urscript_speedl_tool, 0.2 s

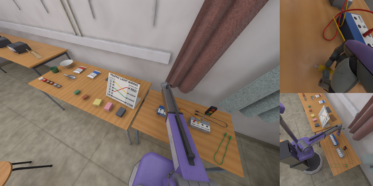R 328 901 669, 4 97 26, 42 22 -88, 0, tips 17 37 104, 19 57 104, 7 34 79, -8 30 71, -17 31 64. Base. Head 23 49. Camera 926, 0 75 66, 100 0 0

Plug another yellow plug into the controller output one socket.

speedl(in_tool([-0.003, 0.046, 0.060, -0.34, 0.55, -0.65]), a=5)
rq_move(254)
set_thumb([0.000, 0.000, 0.000])
set_index([0.000, 0.000, 0.000])
set_middle([0.000, 0.000, 0.000])
set_ring([0.000, 0.000, 0.000])
set_little([0.000, 0.000, 0.000])
set_base([0.000, 0.000, 0.00])
set_head([0.00, 0.00])
